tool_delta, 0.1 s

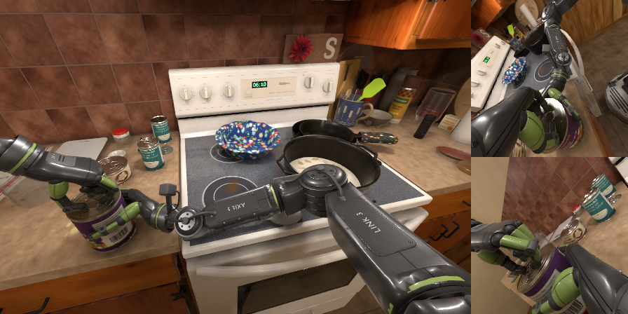R -317 371 288, -91 6 -40, -40 -1 92, 96, tips 15 -12 123, 21 109 122, 4 99 127, -12 101 123, -28 105 101. L -304 332 279, -4 100 -1, -88 -4 -47, 10, tips 17 -29 107, 18 -65 108, 6 -44 74, -10 -40 66, -22 -39 60. Camera 450, 0 58 81, 100 0 0

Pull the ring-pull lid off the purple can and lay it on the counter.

R500500500500499501490t498522502i500473506m501477498r501494501 L500500500500500500498t500500499i500502499m500500500r500500499l500500500
